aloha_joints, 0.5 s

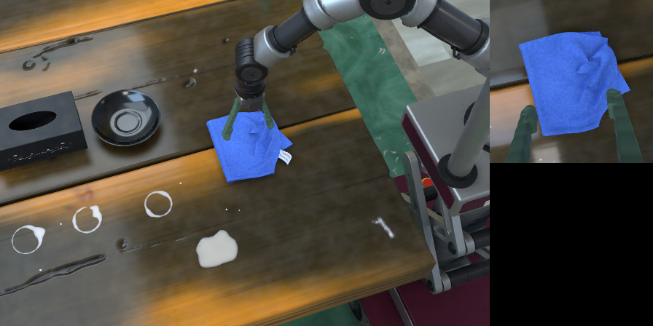R joints -64 50 5 89 -7 41 72, 266 539 851, 0 0 -100, 0 -100 0, 96. Torso joints 200. Camera -688 908 2354, 49 -19 -85, -32 -95 2
[-1.110, 0.879, 0.092, 1.547, -0.127, 0.715, 1.265, 1.00, 0.200]

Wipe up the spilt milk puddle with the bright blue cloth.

[-1.113, 0.901, 0.088, 1.546, -0.127, 0.693, 1.266, 1.00, 0.200]
